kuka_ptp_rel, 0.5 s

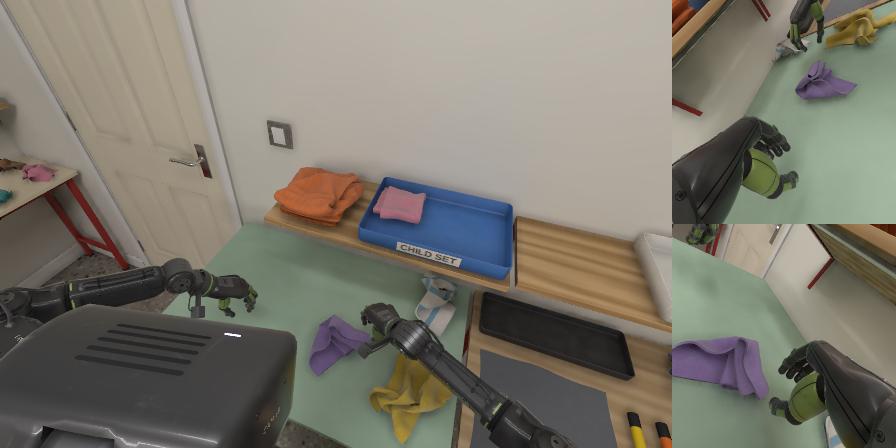R joints 58 39 -80 101 44 -39 30, 509 -48 100, 12 15 -98, 73 66 19, 36, tips 15 21 124, 21 72 125, 4 73 125, -12 73 122, -28 75 109. L joints 54 81 -73 116 81 -39 -8, 412 305 133, 0 1 -100, -76 65 0, 31, tips 15 -24 124, 21 -69 125, 4 -70 125, -13 -70 122, -27 -72 109. Torso joints 446. Base. Camera 28 -136 923, 69 28 -67, 37 -93 0

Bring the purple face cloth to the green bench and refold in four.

R: PTP_REL {A1 8.62, A2 5.01, A3 -15.54, A4 -5.03, A5 34.82, A6 23.72, A7 -37.09}
R: GRIP(36.6)
L: GRIP(30.4)
